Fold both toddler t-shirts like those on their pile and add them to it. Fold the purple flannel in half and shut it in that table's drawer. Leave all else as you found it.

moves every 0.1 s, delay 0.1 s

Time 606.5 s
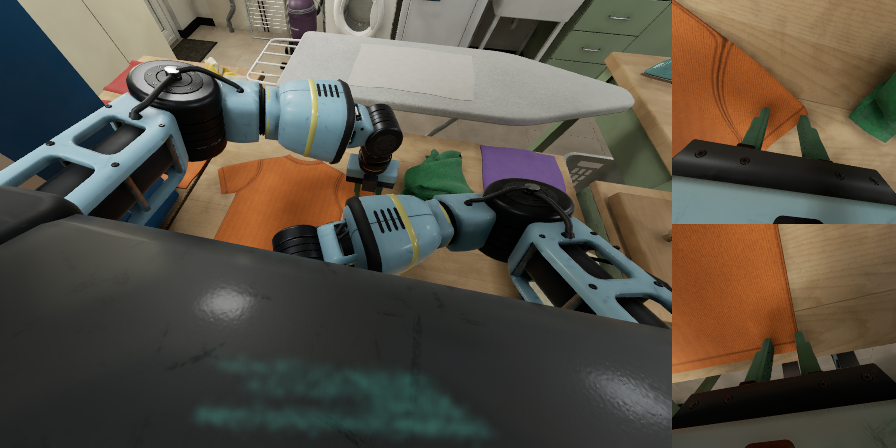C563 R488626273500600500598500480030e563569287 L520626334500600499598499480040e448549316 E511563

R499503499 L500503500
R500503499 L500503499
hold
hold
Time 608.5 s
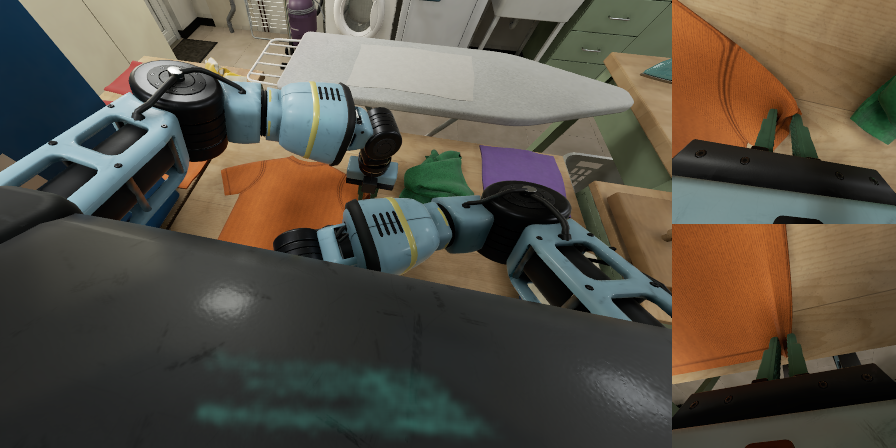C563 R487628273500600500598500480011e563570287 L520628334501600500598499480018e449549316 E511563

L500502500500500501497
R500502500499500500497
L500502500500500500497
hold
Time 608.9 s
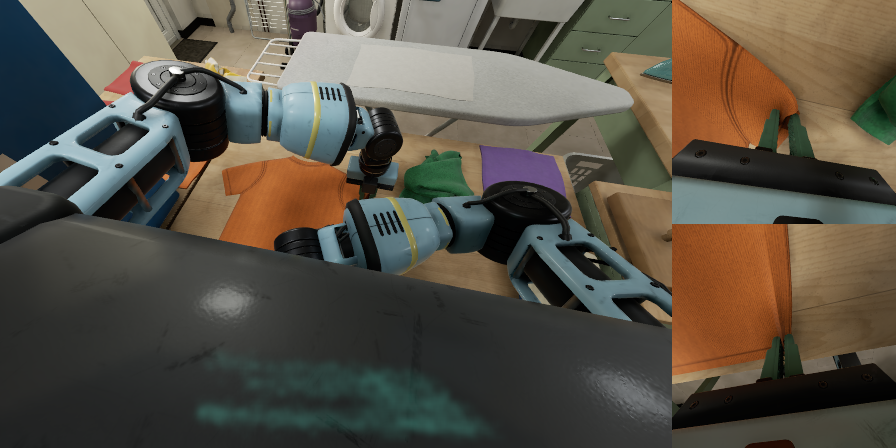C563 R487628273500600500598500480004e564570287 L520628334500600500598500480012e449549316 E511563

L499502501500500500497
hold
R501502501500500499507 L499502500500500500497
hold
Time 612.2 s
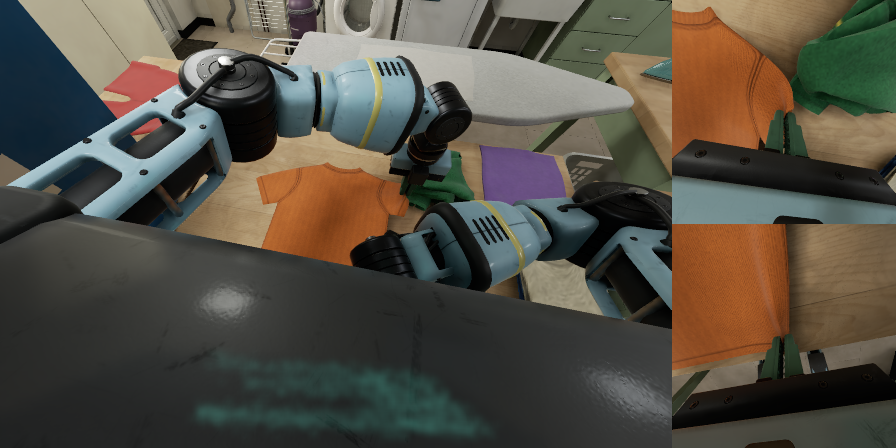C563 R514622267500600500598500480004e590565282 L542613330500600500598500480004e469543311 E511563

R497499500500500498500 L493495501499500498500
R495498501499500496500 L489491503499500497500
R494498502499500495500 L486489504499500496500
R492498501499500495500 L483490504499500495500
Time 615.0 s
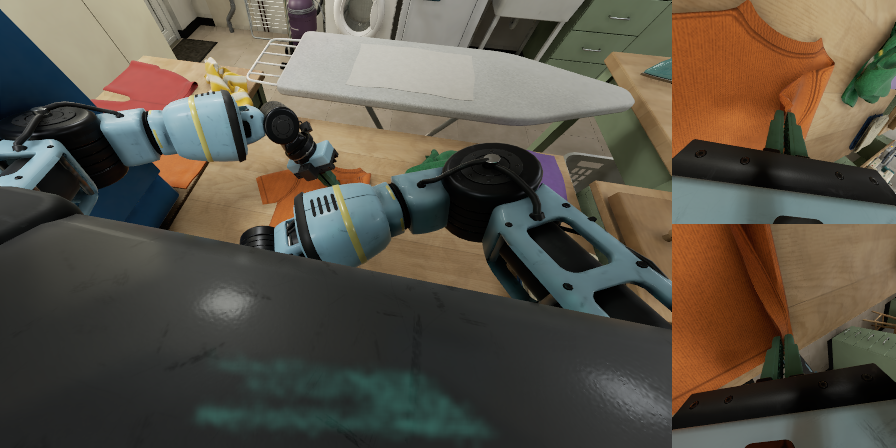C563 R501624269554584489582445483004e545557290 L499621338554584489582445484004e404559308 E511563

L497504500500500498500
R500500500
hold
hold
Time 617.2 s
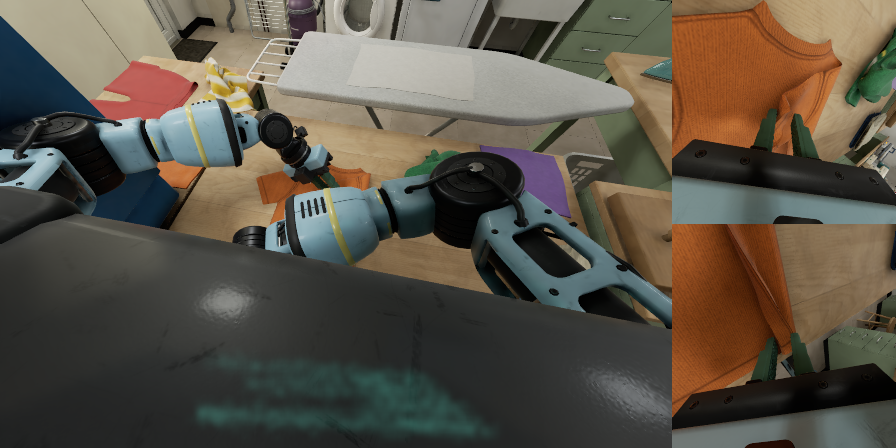C563 R499624270556582489580443484020e542559289 L497624339555583488581444484022e402560307 E511563

R493494502502500507500e504486504 L493494501502500509500
R492493502502500508500e506489503 L491491502502500510500
R492492502501500509500 L490490502502500511500
R492491501502500510500 L492488503502500511500
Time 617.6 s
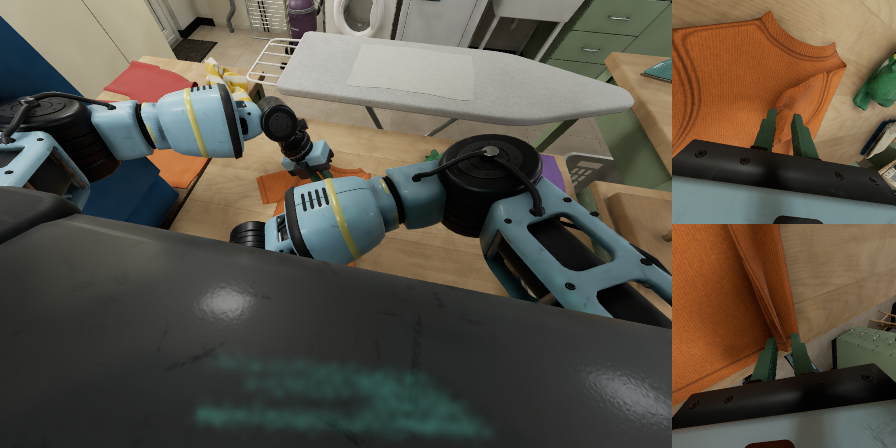C563 R497622270548587490585451483020e544554290 L494621339544589491588455482022e404554309 E511563

R494490501502500510500 L493489502502500511500
R495488502502500511500 L494488501503500512500
R495487502503500512500 L494487502503500512500
R496487501503500512500 L496487501502500511500
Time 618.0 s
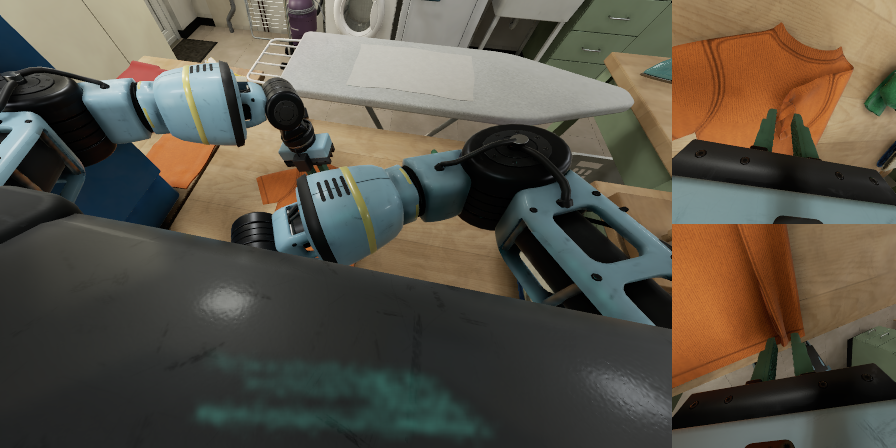C563 R494617271534594493592465482020e549551292 L491616340528596494594471481022e407548312 E511563

R496488501502500511500 L496489500502500511500
R497490501501500510500 L497490501502500509500
R498492501501500508500 L498491501501500507500
R499495500 L498495500501500505500
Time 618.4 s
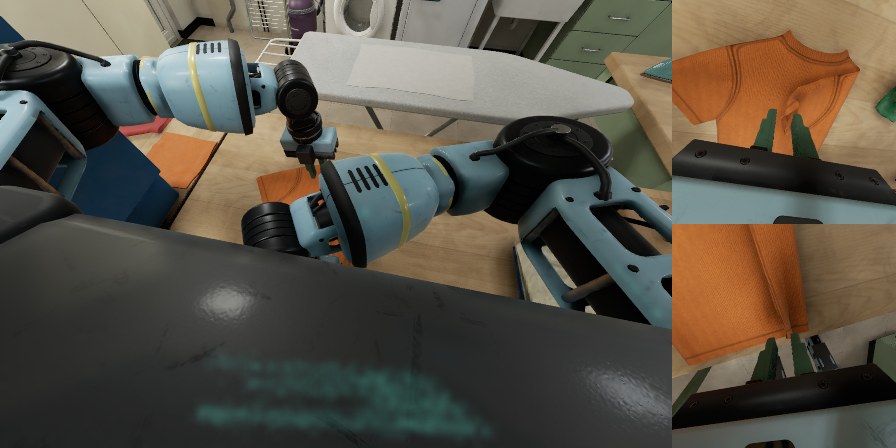C563 R492612271518598496596482481020e557550292 L489611341513599498597487480022e411542314 E511563

R500499500501500501500
hold
R500500500
Le501496501
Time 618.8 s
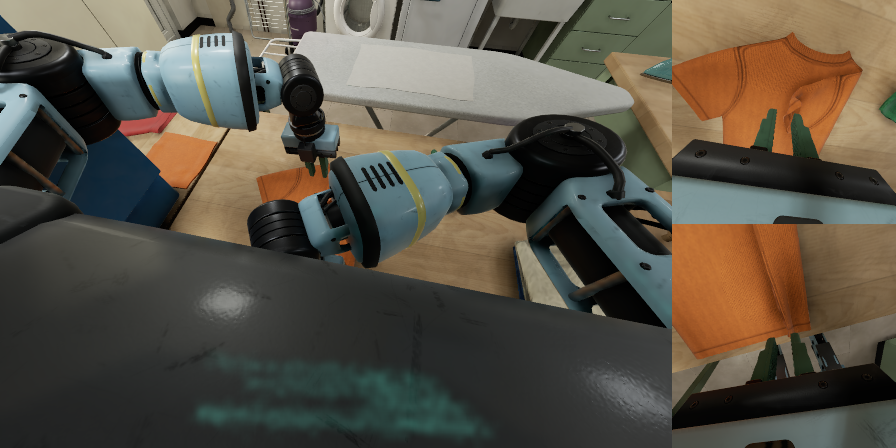C563 R492611271514599497597486481020e559549292 L489609341508600499598491480022e413541314 E511563

Le502486501
Le507476502
Le508472501
L500501500e508473500
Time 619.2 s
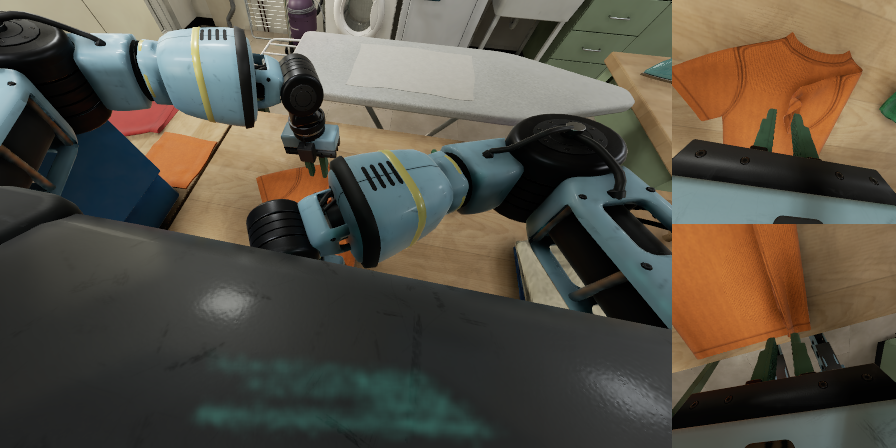C563 R492610271514599497597486481020e559549292 L489609341509600499598491480022e414535315 E511563

Le512473500
L500500500499500500500e514471499
Le514473498
Le515474497
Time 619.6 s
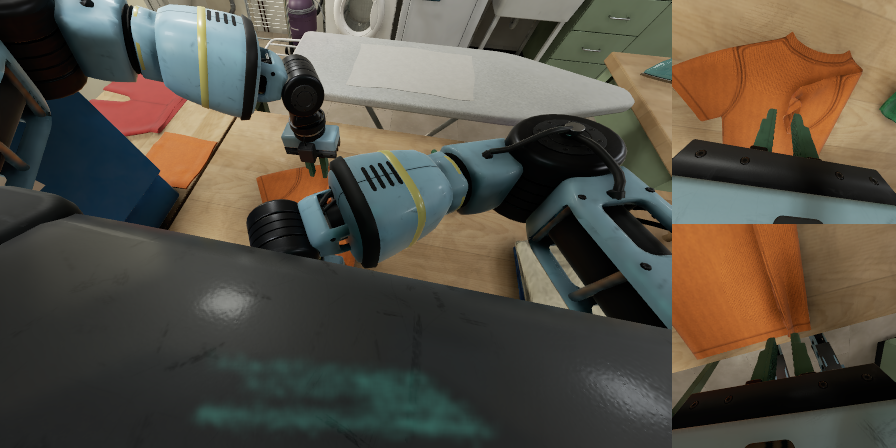C563 R492610271514599497597486481020e559549292 L489609341509600498598491480022e419523315 E511563

Le516475497
Re500499500 Le518476495
Le519478495
Le514485496
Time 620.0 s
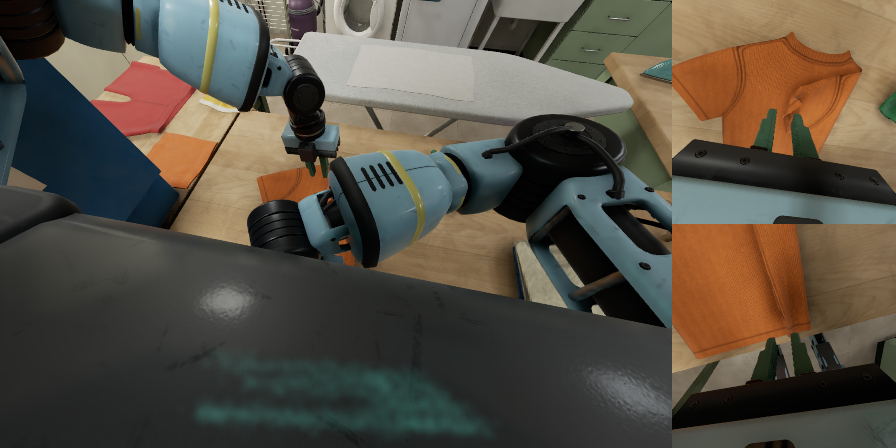C563 R492611272514599497597486481020e559549293 L489610341509600498598491480022e426512313 E511563

hold
hold
hold
R503505498500500502506 L506505497500500501518
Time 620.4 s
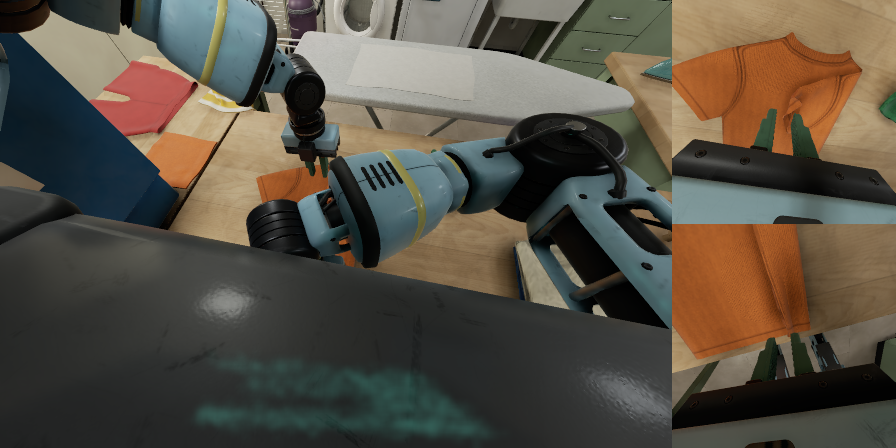C563 R492610271514599497597486481020e559549292 L489609341509600498598491480022e430508312 E511563

R507509496500500504500 L512510494501500503500e510510504
R510513495501500506500 L516515493501500504500e514516506
R510514495502500507500 L516516493501500504500e515517506
R508516496501500507500e512507498 L512518494501500504500e513519505
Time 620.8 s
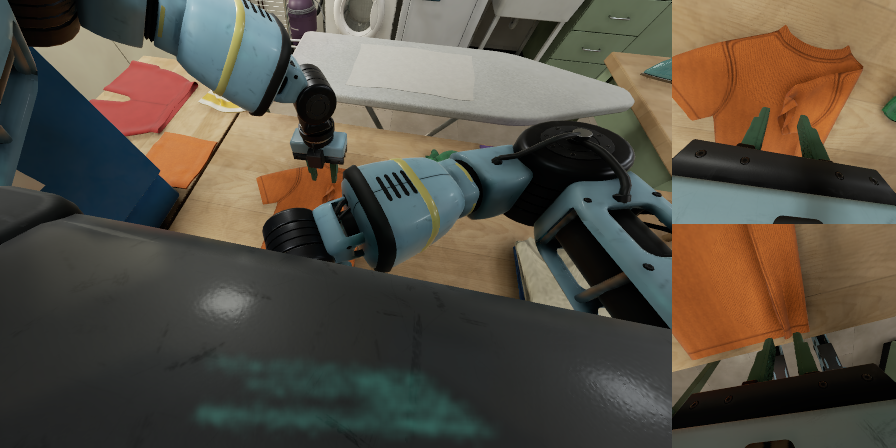C563 R495614270509600498598491481026e564552292 L493613339505600499598495480040e434512314 E511563

R506517497501500506500e516510496 L508518496501500503500e508521505
R503516499 L503517499501500502500e503522505
R501517499 L500518500e497521504
R500516499 L499517499e497521504
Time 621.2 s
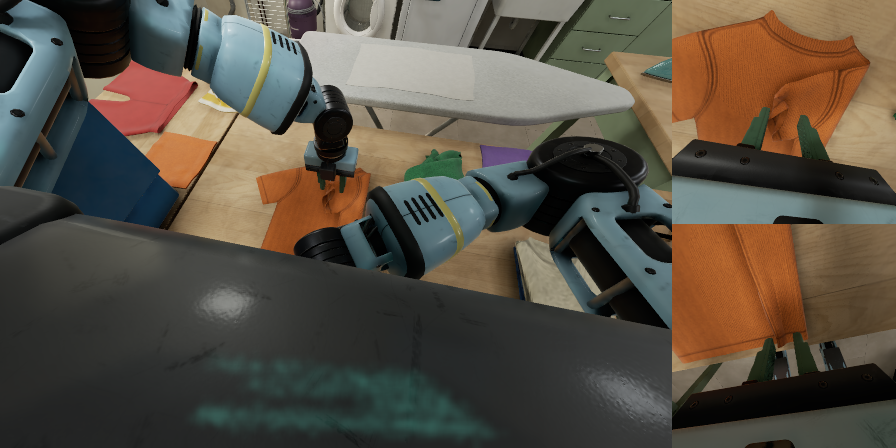C563 R497621269500600500598500480026e570556291 L497620337500600500598500480040e438521316 E512563

R499510501 L499510501e496514502
R498506500 L497506501e494509501
R495502501 L494502502e491507501
R492501502 L489501502e485508501
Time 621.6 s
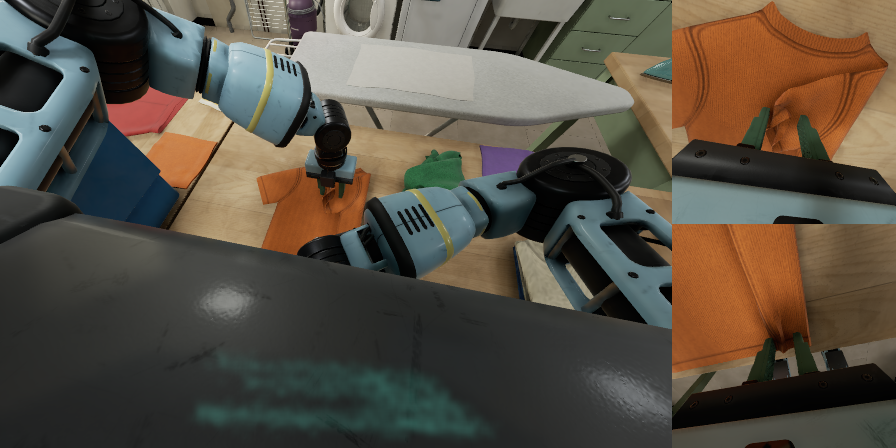C563 R497626269501600500598499480026e570559290 L496626337500600500598500480040e436528317 E511563

R490500502 L485500504e480508500
R490500502 L484501504e481505499
R490500502 L485501504
R491501502 L485501504
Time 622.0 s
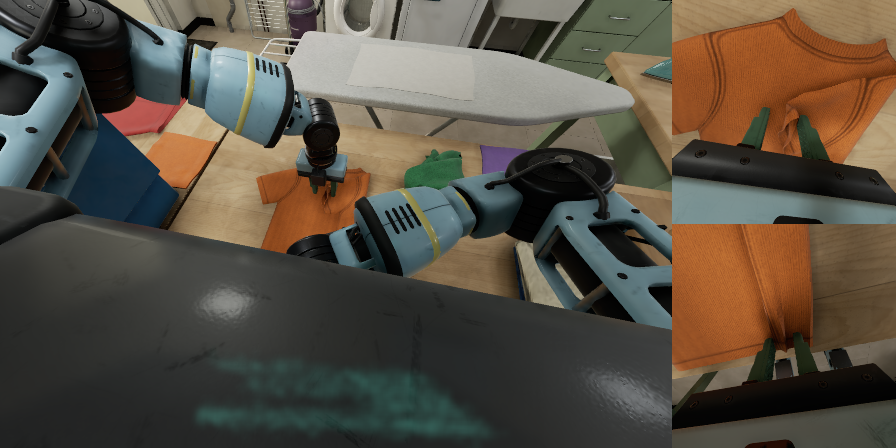C563 R493626269501600500598499480026e566559290 L491626338500600500598500480040e429530317 E511563

R491501502 L486501504e486506499
R491501502 L487501503e483509498
R491500502 L486501503
R491500502 L486501504
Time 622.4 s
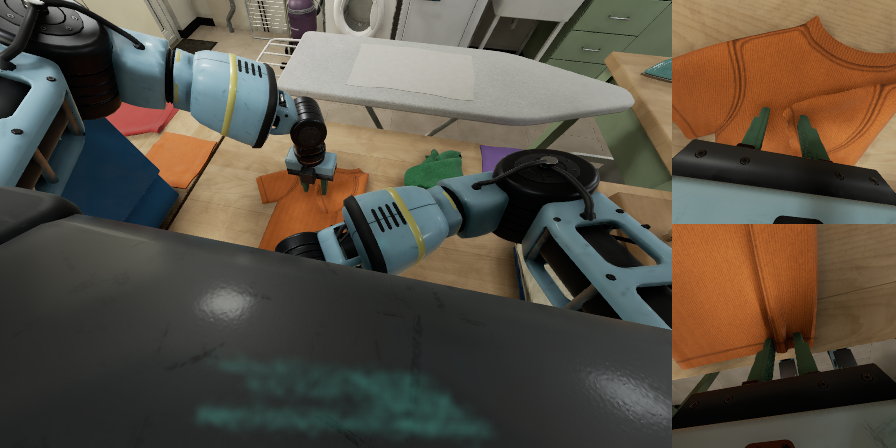C563 R489626270501600500598499480026e562560290 L484626340500600500598500480040e422532316 E511563

R492501501 L487501504
R493500502 L488500503
R493498502 L489498503
R493491502 L490491503
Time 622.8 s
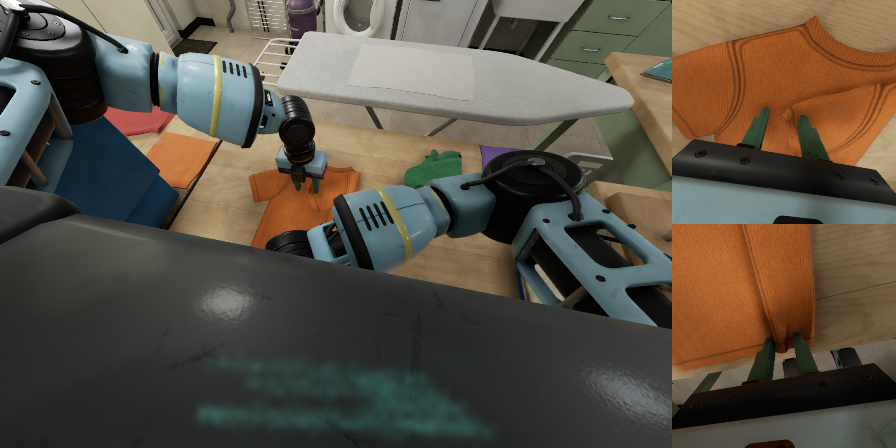C563 R486627271501600500598499480026e559560290 L479627341500600500598500480040e417533315 E511563

R494483502 L491482502
R495479502 L493477501
R496479502 L495479501
R497487502 L497487501
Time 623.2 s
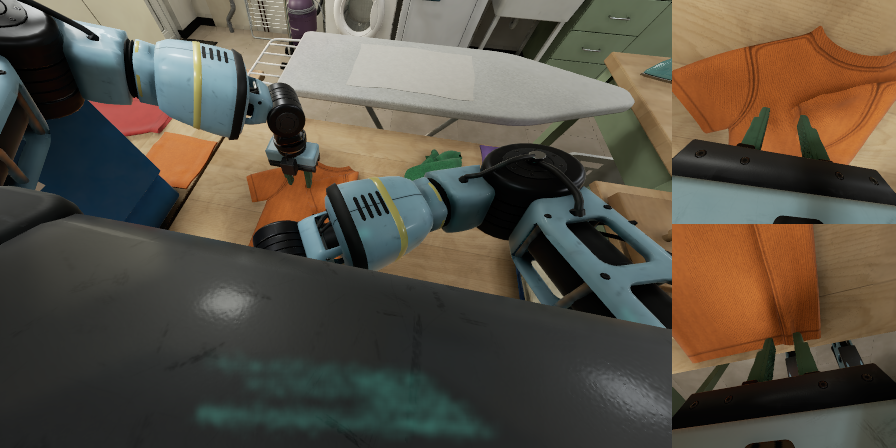C563 R483620272501600500598499480026e557557291 L475620342500600500598500480040e412529314 E511563

R499496501
L500500500
hold
R500500502 L502500499
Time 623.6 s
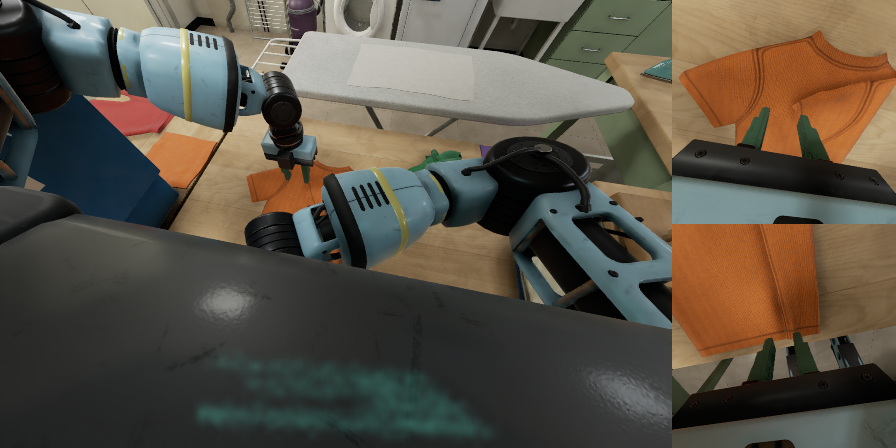C563 R482617272501600500598499480026e557556291 L474617343500600500598500480040e411528313 E511563

R498502511 L508502497e508498502
R496504521 L515505494e514499504
R495506528e499498501 L520506493
R494506530e498498501 L522507491
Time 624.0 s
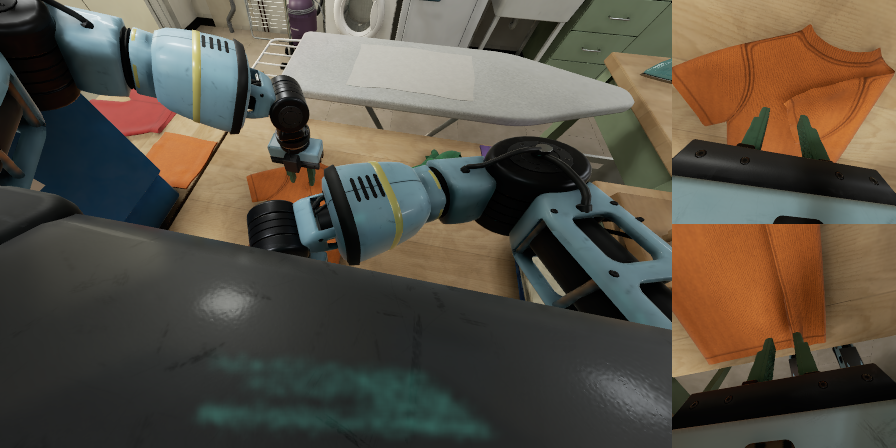C563 R481618278501600499598499480026e557555291 L478618341500600500598500480040e414527314 E511563

R495506526e498499500 L521507492
R497508518e499502499 L517509493
R499510512 L512509495
R500511507 L509510495
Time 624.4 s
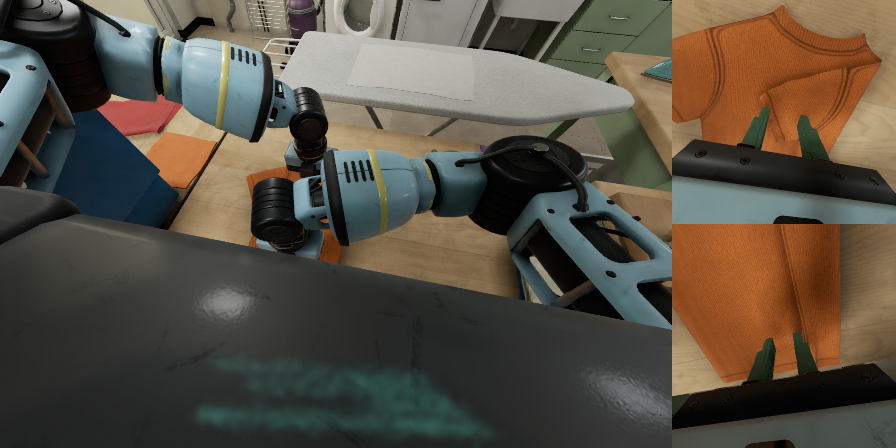C563 R479621288501600499598499480026e555555291 L487621338500600500598500480040e422529316 E511563

R501511504 L506510496
R501510503 L505509497
R501509503 L504509498
R501508502 L503507499
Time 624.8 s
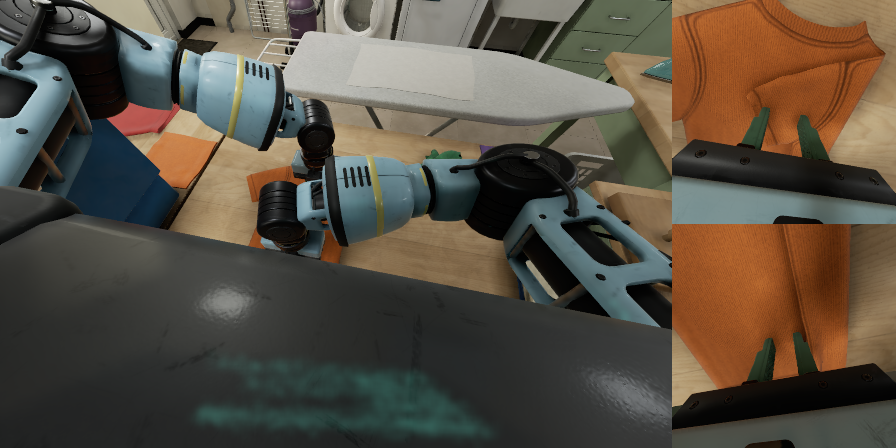C563 R480626290501600500598499480026e555558291 L489626336500600500598500480040e425532317 E511563

hold
hold
R500501500 L500501499
hold
R501501500 L501501500
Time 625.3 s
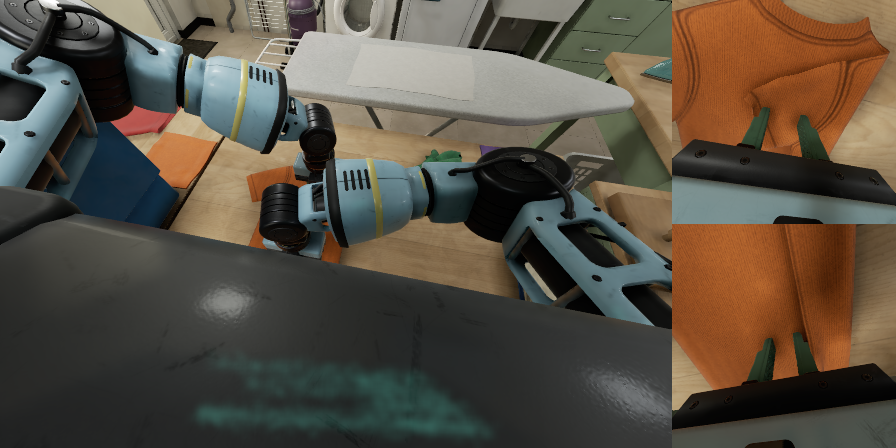C563 R480627291501600500598499480026e555559290 L490627336500600500598500480040e426533317 E511563

R504501500500499500500 L503501500500499500500
R509501500500498500500 L505501500500498500500
R513501499500497500500 L508501499500497500500
R515501499500496500500 L510501499499496500500
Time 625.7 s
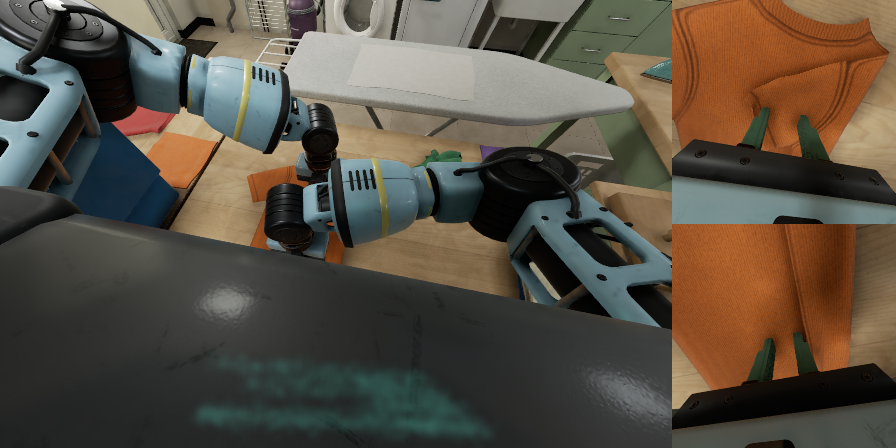C563 R482627291500600500598500482026e557559291 L491627336500600500598500482040e427533317 E511563

R516501499500496500500 L511501499499496500500
R517501499500496500500 L511501500500496500500
R518501499500496500500 L511501500500496500500
R518501499500496500500e516495500 L512501500500496500500
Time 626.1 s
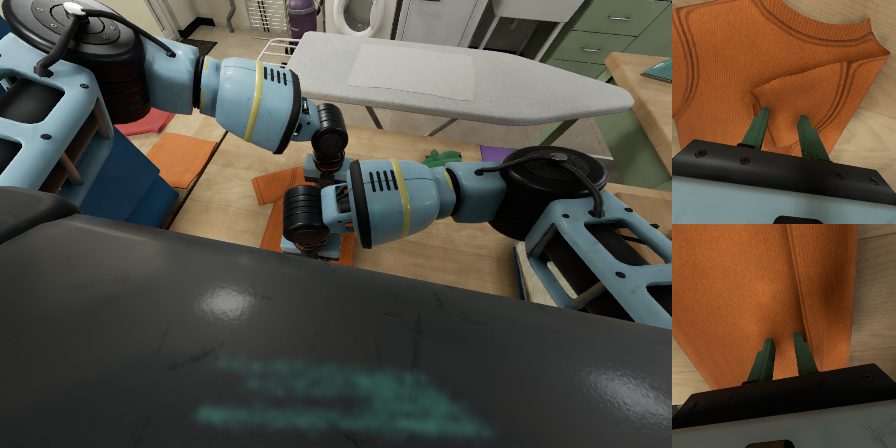C563 R489627290500600500599500488026e564558291 L496627336500600500599500488040e431534317 E511563

R518502500500496499500 L511501500500496500500
R517502500499496499500 L509501501500496500500
R517501500499495500500 L508501501500495500500
R518501500500494500500 L509501501500494499500
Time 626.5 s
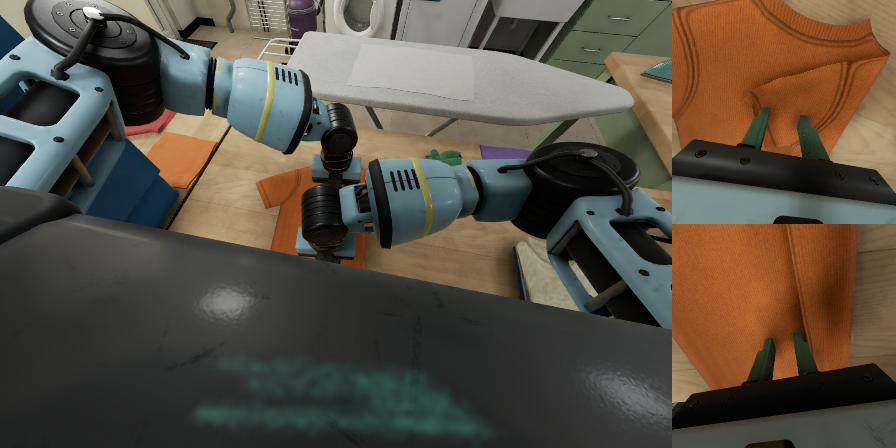C563 R496627290500600500600500495026e570557290 L500627336500600500600500494040e435535318 E511563

R519501501500494500500 L509501501500494499500
R520501501500494499500 L509501502500494500500e511500500
R520501502500494499500 L508501502500494500500
R520501503500494500500 L507501502500494500500
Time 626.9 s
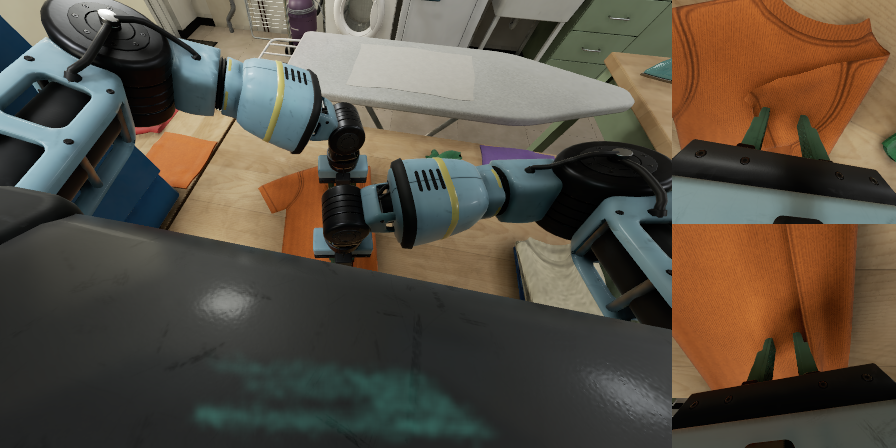C563 R504627290500600500600500504026e578555289 L504627337500600500600500503040e438535318 E511563

R518501503500494500500 L506501502500494500500
R515501503500494500500 L506501503500494500500
R512501503500495499500e509494498 L505501503500495500500
R509501502500496499500e506494499 L504501502500496500500
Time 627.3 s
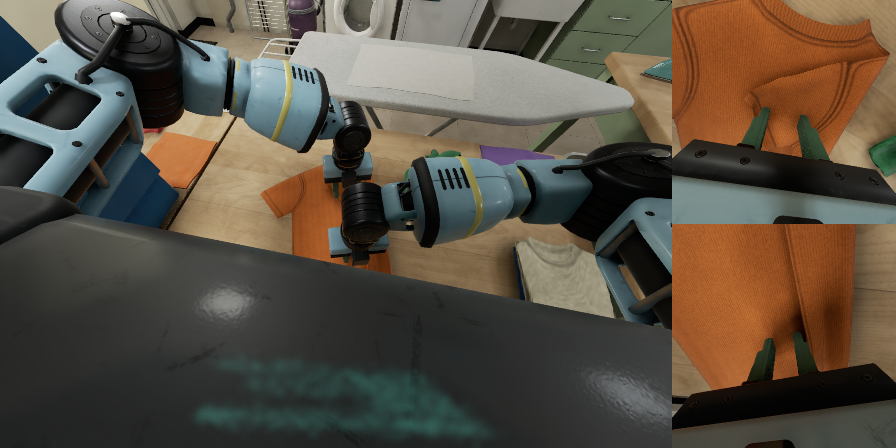C563 R510627292500600500599500512026e585554288 L506627338500600500599500512040e441536318 E511563

R506501501
hold
hold
hold
R505501502499497500500 L500501500500497500500
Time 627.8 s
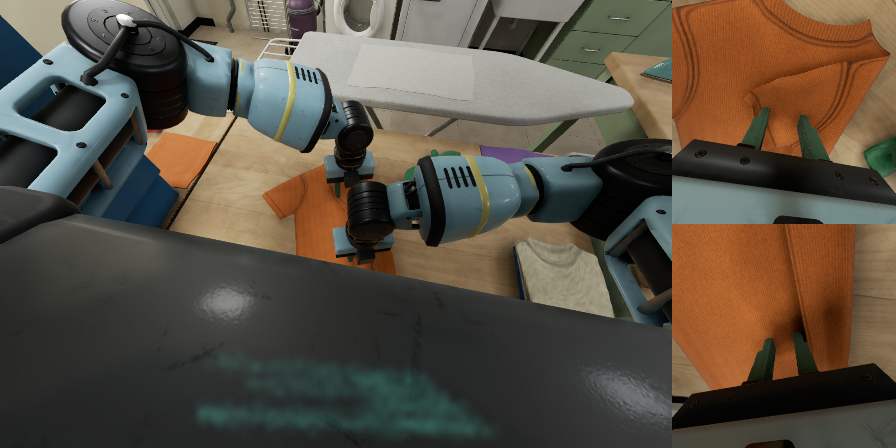C563 R512628292500600500599500515026e587553287 L507627338500600500599500515040e442536318 E511563

R510501504499494500500 L501501500500494500500
R515502505500492500500 L501501500500492500500
R518502505500490500500 L502501499500490500500
R520501505500489500500 L502501498500489500500
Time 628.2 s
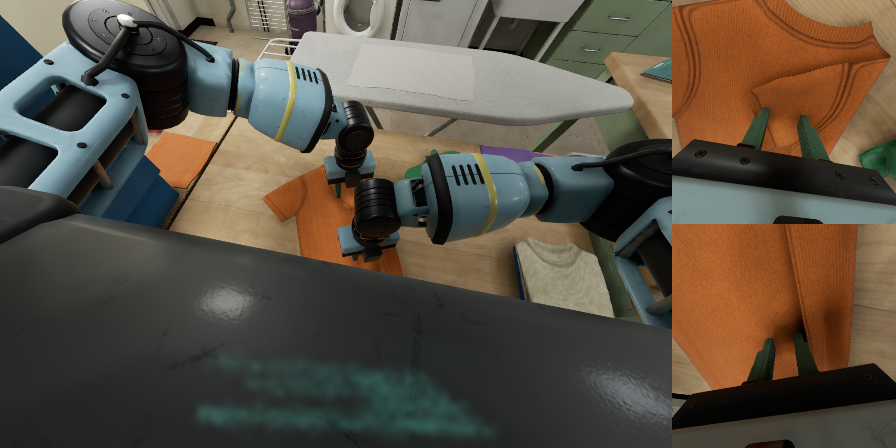C563 R516628293500600500597500523026e590552286 L507627338500600500597500522040e442536317 E511563

R521501505500488500500 L502501498500488500500
R522501504500488500500 L503501498500488500500
R522501502500488499500 L503501498500488500500e505498500
R521501500500489499500 L503501498500489500500
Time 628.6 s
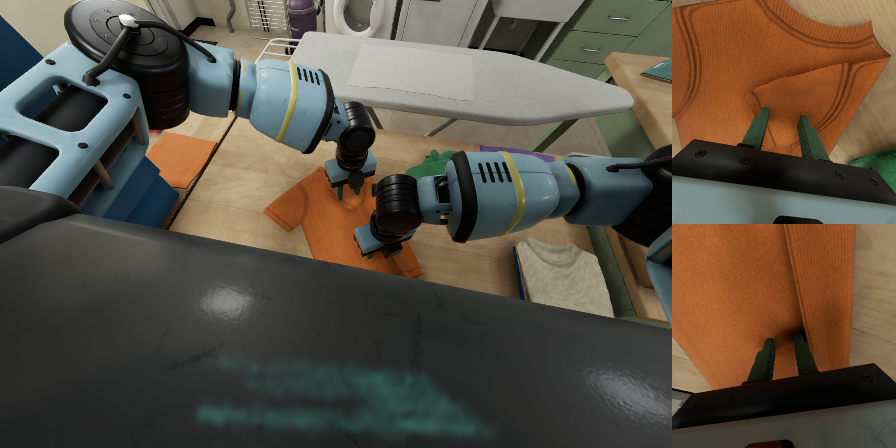C563 R525627295500600500592500539026e597550283 L508627337500600500592500539040e442536317 E511563

R519501499500490500500e515492493 L504501496500490500500
R519501499500490500500 L504501494500490500500
R519501499500490500500 L504501492500490500500
R520501499500490500500 L505501490500490500500
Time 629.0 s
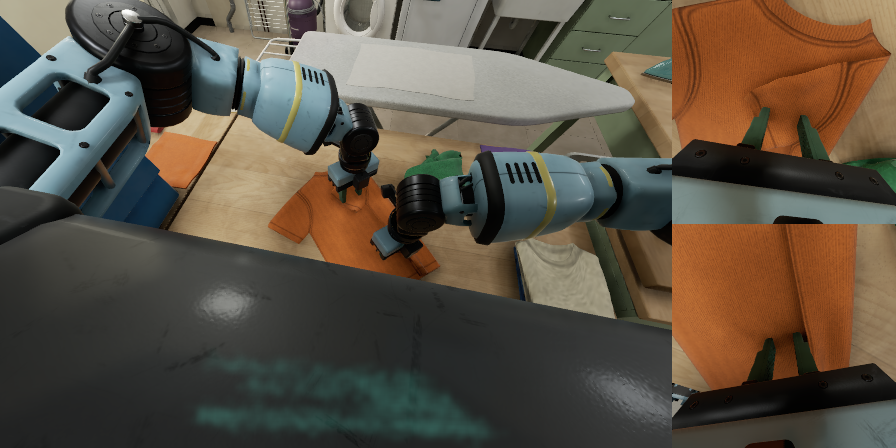C563 R533627295500600500585500553026e604546280 L509627336500600500585500553040e444535317 E511563

R519501498500490499500 L506501488500490500500
R519501498500490499500 L506501487500491500500
R519501498500490500500 L506501486500491500500e506496499
R519501498500490500500 L507501485500490500500e507494498
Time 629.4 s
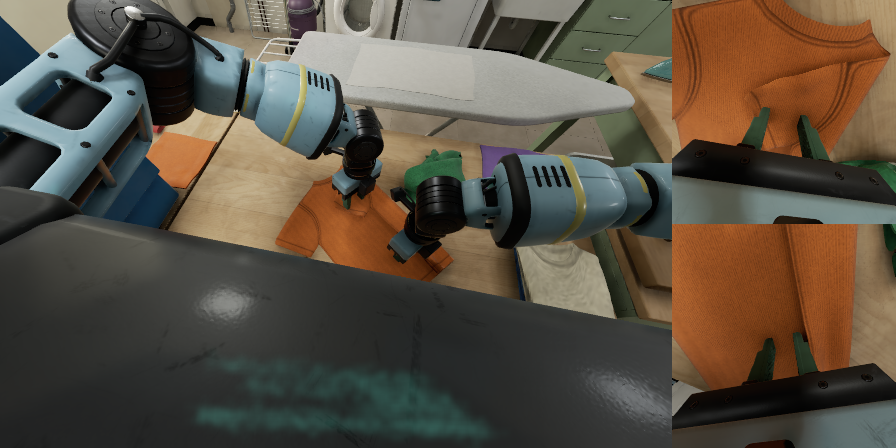C563 R541627294500600500576500565026e610545276 L512627331500600500576500565040e446534317 E511563

R519501498500491500500 L507501485500490500500
R519501497500491500500 L508501485499491500500
R519500496500491500500 L509501486499492500500
R520500496500492499500 L511501485500492500500
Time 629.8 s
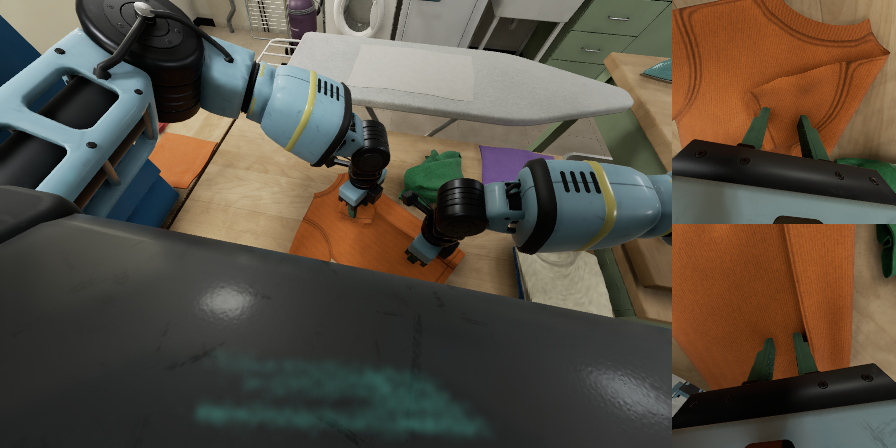C563 R549628294500600500566500575026e616543271 L515627325500600500566500575040e449533317 E511563

R521500496500492499500 L512501484500492500500
R521500495500492500500 L513500483500492500500
R521500495500492500500 L513500484500492500500
R519500496500492500500 L513500484500492500500
